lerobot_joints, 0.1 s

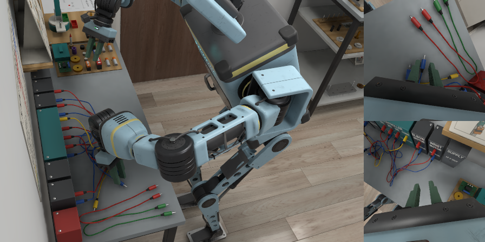R joints 113 74 -83 126 84 -63 11, 482 -274 184, 38 33 -86, 66 -75 1, 23. L joints 116 22 -111 91 88 -93 -155, 483 173 32, -15 37 -91, 72 68 16, 23. Torso joints 386. Base. Camera 668 898 1110, -32 -62 -72, -94 33 13
{"right_j1.pos": 113.1, "right_j2.pos": 74.1, "right_j3.pos": -82.6, "right_j4.pos": 125.6, "right_j5.pos": 83.9, "right_j6.pos": -63.0, "right_j7.pos": 11.1, "right_grip.pos": 21, "left_j1.pos": 116.4, "left_j2.pos": 22.3, "left_j3.pos": -110.6, "left_j4.pos": 90.8, "left_j5.pos": 88.4, "left_j6.pos": -92.5, "left_j7.pos": -155.5, "left_grip.pos": 21, "t1.pos": 386.2, "forward.pos": 0.0, "left.pos": 0.0, "turn_left.pos": 0.0}

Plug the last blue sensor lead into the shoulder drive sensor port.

{"right_j1.pos": 113.1, "right_j2.pos": 74.1, "right_j3.pos": -82.6, "right_j4.pos": 125.7, "right_j5.pos": 83.9, "right_j6.pos": -63.0, "right_j7.pos": 11.1, "right_grip.pos": 21, "left_j1.pos": 115.2, "left_j2.pos": 22.5, "left_j3.pos": -110.8, "left_j4.pos": 90.5, "left_j5.pos": 87.2, "left_j6.pos": -91.2, "left_j7.pos": -155.6, "left_grip.pos": 21, "t1.pos": 386.2, "forward.pos": 0.0, "left.pos": 0.0, "turn_left.pos": 0.0}
